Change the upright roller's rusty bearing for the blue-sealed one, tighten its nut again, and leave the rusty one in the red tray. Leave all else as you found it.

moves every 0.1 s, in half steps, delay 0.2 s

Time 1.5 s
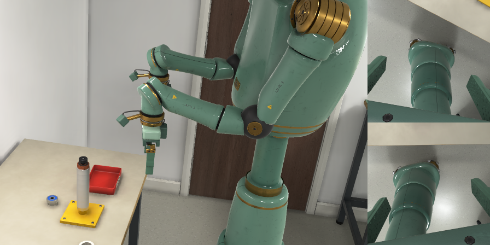C526 R493690643499600500491500600110e561644665 L490690565500600500492500600110e560641548

hold
B501500500
B504500500
L500500500 B508499501
B512498502
B516498502
R498500501 B520498502
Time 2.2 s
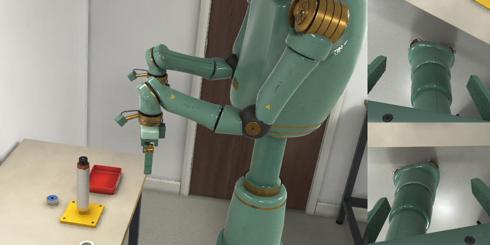C526 R491690643499600500491500600110e559644665 L488689565500600500491500600110e559641548

B522497502
B525497503
B527497503
B528497503
B530496503
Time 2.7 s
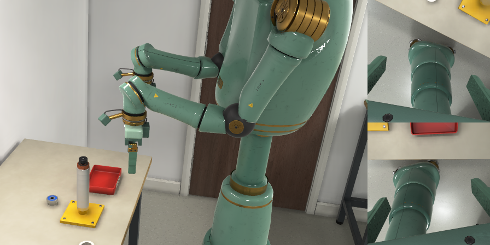C526 R478690642499600500490500600110e547644665 L477690565500600500490500600110e548641548

B531496503
B531496503
B530497503
B528497503
B526497503
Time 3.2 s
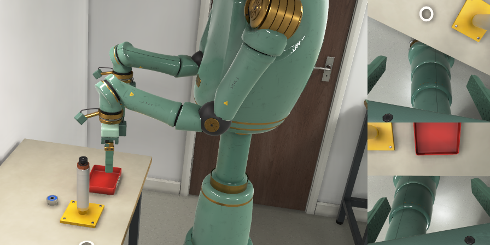C526 R459690642499600500489500599110e527644665 L459690564500600500489500599110e529641548

B524497503
B522497503
B518498502
B514498501
B510499501
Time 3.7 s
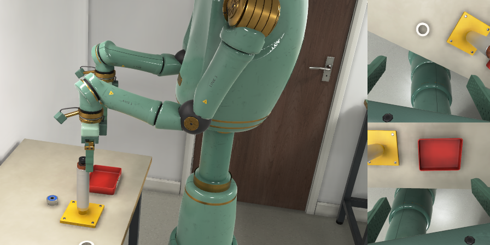C526 R446690641499600500488500599110e514644665 L446690563501600500488500599110e517641548

B507499501
hold
hold
hold
hold
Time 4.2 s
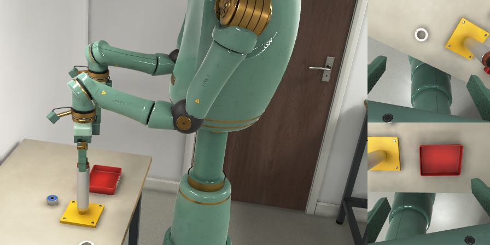C526 R443690640499600500488500599110e511644665 L443690563501600500488500599110e514641548

hold
hold
hold
R496496495498498501500
R484486485497496504500e483496506
R469474470494492507500e467492511
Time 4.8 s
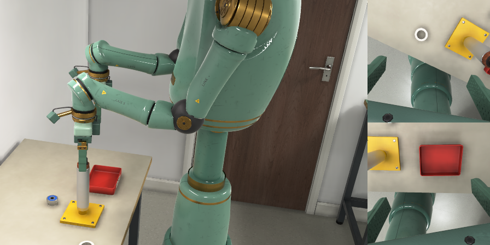C526 R443690640499600500488500599110e510644665 L444690563500600500488500599110e514641548

R455462459492486511500e453486513
R446450450491482513500e440478519
R443440445491478513500e427470523
R443432445493476512500e418462527
R447428448494476511500e411450532
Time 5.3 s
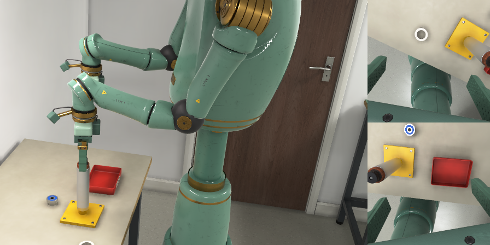C526 R434682632492599494478504597110e501641668 L444690563500600500488500599110e514641548

R453428456495476509500e409436538
R461432472498478505500e411424541
R467436491504482503500e416414546
R472440511506488499500e423404547
R472444531506496495500e434396548
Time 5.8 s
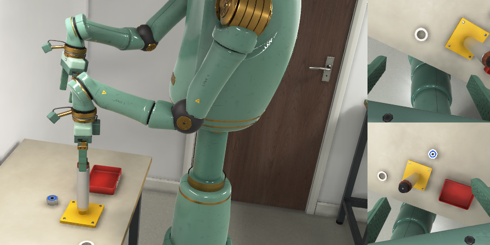C526 R419662619484598488455504589110e472621679 L444690563500600500488500599110e514641548

R474446549509502491500e446392550
R477448564511510490500e459392550
R477446575508516489500e473394550
R482448579507522490500e485398549
R484448580505526491500e493408543
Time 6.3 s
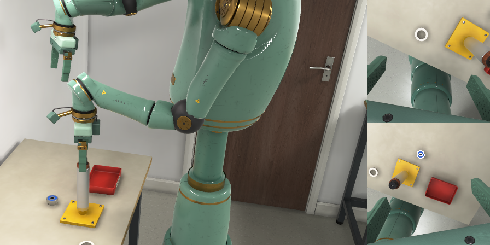C526 R413649628489599496455498589110e460599689 L444690563500600500488500599110e514641548

R489452576503526492500e503422539
R492456568501526493500e511432537
R496462557499524494500e512448530
R497468546497520495500e511458524
R499478531498514496500e507466515
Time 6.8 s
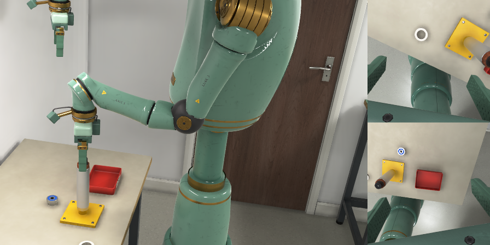C526 R409636649496600501476498597110e460576701 L444690563500600500488500599110e514641548

R500486518499510498500
R500494509
hold
hold
hold
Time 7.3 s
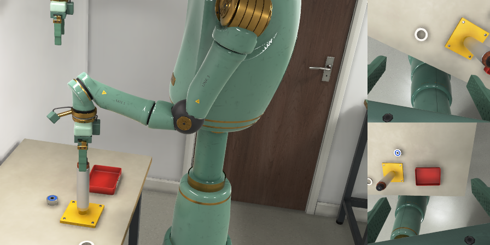C526 R408631657499600500488500599110e462568705 L444690563500600500488500599110e514641548

R502498499 L497496504501502502500
L485484516503510505500
L467466533507522510500e475488494
L450446554509536515500e460480490
L439426573512552521500e446474488
L436408589512566525500e434468487
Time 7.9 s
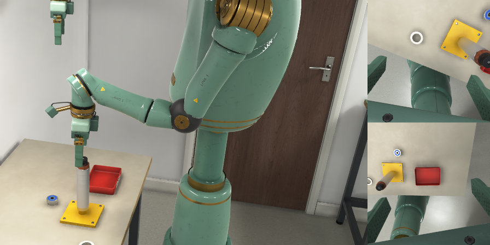C526 R408630657499600500488500599110e462568705 L439684568495600503500497600110e509639547

L442394602511578528500e424458484
L454384610507588530500e419446483
L476384608503594530500e416434482
L495388604497602528500e417422479
L515402588491604524500e419412478
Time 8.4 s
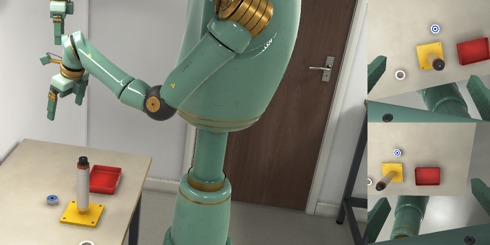C526 R408631657499600500488500599110e462568705 L424661591480596519558496581110e494630544

L529420568485602520500e425404477
L538440544479598516500e434400478
L542456518476590511500e445396477
L540470495474580506500e455394479
L534476478473570499500e465396481
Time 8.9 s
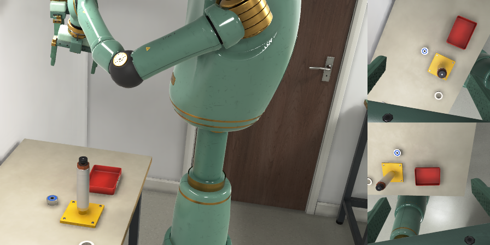C526 R408631657499600500488500599110e462568705 L428637613483595526598518499110e473606538

L527482463474560497500e475404483
L519486456477548493500e483410483
L514486454479538492500e490418487
L508486456483528492500e494432492
L505488464489520494500e498450492
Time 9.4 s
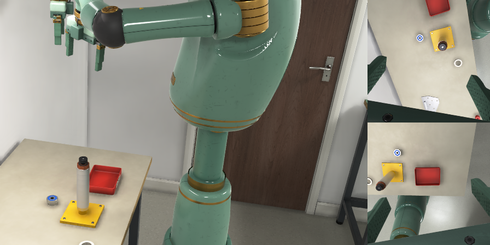C526 R408630657499600500488500599110e462568705 L436631607494599510578511439110e464579533

L503492474491514495500e500466496
L502496486e499480498
hold
L502498499
hold
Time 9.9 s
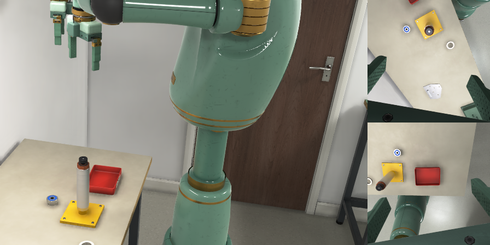C526 R408631657499600500488500599110e462569705 L438629599499600500567500426110e464567531

hold
R502500499
R502506499 L502506499
R500514500e500516500 L502514499e500516500
R500522500e500528500 L500522500e500526500
R500530500e500534500 L501530502e498532501
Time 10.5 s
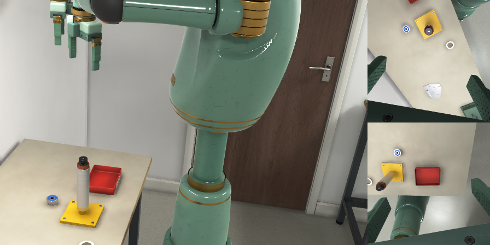C526 R408631657499600500488500599110e462569705 L438630599499600500567500426110e464567531

R500536500e500538500 L501538502e498540501
R503546501e500546500 L502546499e497546499
R502552499e500552500 L502552499e500550500
R502544499e500544500 L502544499e500542500
R502530499e500532500 L500530500e498530501
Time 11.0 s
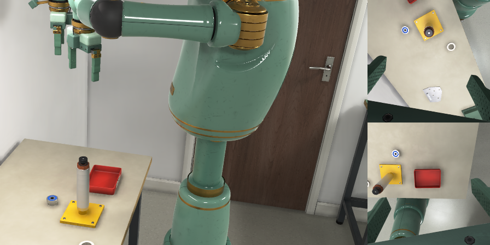C526 R408641657499600500488500599110e461579705 L438639599500600500567500426110e464577531

R502530499e500534500 L502530499e497532499
R502540499e500542500 L502540499e498542501
R500542500e500544500 L502544499e499544498
R500542500e500546500 L500544500e499544498
R500542500e500546500 L500542500e498544501
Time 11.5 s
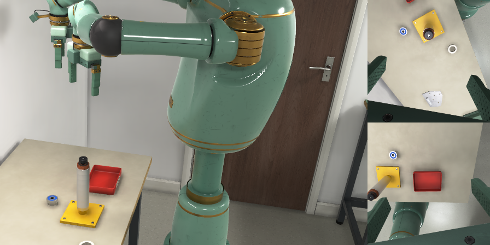C526 R408653657499600500488500599110e461592705 L438651599500600500567500426110e464590531

R503542501e500544500 L500540500e498544501
R503534501e500536500 L502534499e497536499
R502536499e500538500 L502536499e497536499
R502542499e497544499 L502542499e498544501
R500544500e498546501 L500546500e498548501
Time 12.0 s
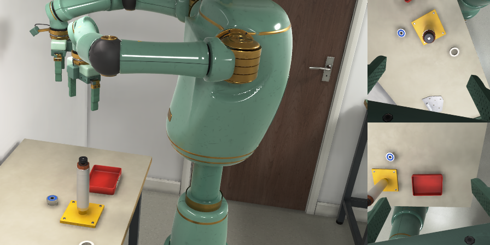C526 R408663657499600500488500599110e461601705 L437662599500600500567500426110e463599531

R500544500e498546501 L500544500e498546501
R500546500e498548501 L502546499e498546501
R502546499e498548501 L502546499e497546499
R502542499e498546501 L502542499e497544499
R502542499e498546501 L502542499e497544499
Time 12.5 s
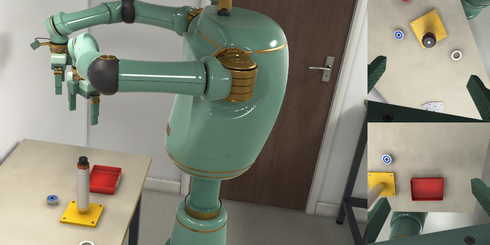C526 R408677657499600500488500599110e461617705 L438675599500600500567500426110e463614531

R500544500e498546501 L500544500e498544501
R500538500e498538501 L500538500e498538501
R502530499e498532501 L503530501e497532499
R502532499e498534501 L503532501e497532499
R502532499e498534501 L502532499e497532499
